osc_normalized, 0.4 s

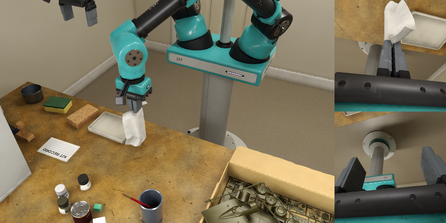R 621 -295 377, 0 0 -100, 0 -100 0, 94. L 721 -23 177, 0 1 -100, 7 -100 -1, 2. Camera 1291 421 729, -68 -39 -63, -49 87 -1

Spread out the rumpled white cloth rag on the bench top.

[0.000, 0.000, 0.000, 0.000, 0.000, 0.000, -1.00, -0.024, -0.020, 0.002, -0.002, 0.003, -0.022, 0.96]
